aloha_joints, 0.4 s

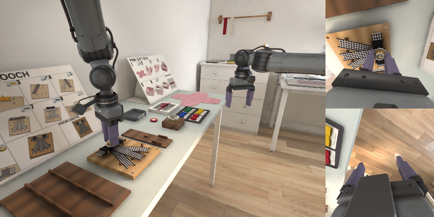R joints 15 -9 -31 78 6 -95 27, 463 12 74, 0 0 -100, 0 -100 0, 94. L joints 1 81 -41 88 -50 -8 30, 281 579 48, 0 0 -100, 85 52 0, 31. Torso joints 610. Base. Camera -258 500 344, 93 -16 -34, -17 -98 -1
[0.018, 1.414, -0.720, 1.538, -0.865, -0.139, 0.524, 0.33, 0.269, -0.158, -0.549, 1.354, 0.097, -1.665, 0.472, 1.00, 0.610, 0.000, 0.000, 0.000]

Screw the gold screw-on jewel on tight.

[0.018, 1.414, -0.720, 1.538, -0.865, -0.139, 0.524, 0.26, 0.269, -0.158, -0.549, 1.354, 0.097, -1.666, 0.472, 1.00, 0.610, 0.000, 0.000, 0.000]
